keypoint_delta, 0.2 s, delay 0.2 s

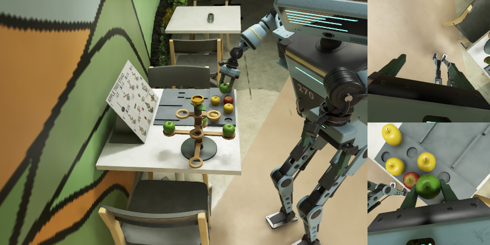R 187 924 1495, -32 89 -33, -70 1 71, 54. L 331 572 568, 0 100 0, -39 0 92, 110. Base. Camera 1749, -3 61 79, 100 5 0

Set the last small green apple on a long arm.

R462465435505517539538517541 L500500500 B500500500
